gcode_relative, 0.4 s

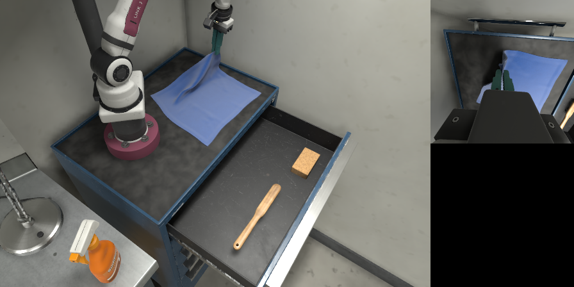R 317 269 265, -10 10 -99, 68 -72 -14, 4. Camera 145 -693 920, 11 63 -77, 99 -17 1

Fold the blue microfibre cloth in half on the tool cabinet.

G91 G1 X55.3 Y-60.1 Z-5.2 A7.9 B7.0 C0.4 S3.3
